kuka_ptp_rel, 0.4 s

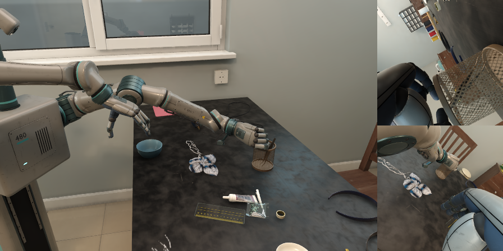R joints 152 16 66 108 -46 -57 64, 416 120 223, 0 0 -100, 82 58 0, 93, tips 15 -10 122, 21 103 119, 4 105 123, -13 105 119, -28 101 98. L joints 113 7 -31 58 -52 48 -38, 816 430 110, 82 53 -22, -55 83 -3, 0, tips 17 -32 104, 18 -62 105, 7 -32 72, -8 -28 66, -17 -31 58. Torso joints 618. Camera 890 -504 596, -36 83 -42, 92 39 -2

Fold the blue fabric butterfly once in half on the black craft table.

L: GRIP(8.7)
L: SET_thumb({thumb_x 0.3, thumb_y -1.0, thumb_z -0.3})
L: SET_index({index_x 0.2, index_y 2.0, index_z 0.8})
L: SET_middle({middle_x -1.1, middle_y -2.6, middle_z 12.4})
L: SET_ring({ring_x -0.7, ring_y -3.1, ring_z 5.7})
L: SET_little({little_x 0.0, little_y -0.2, little_z 5.4})
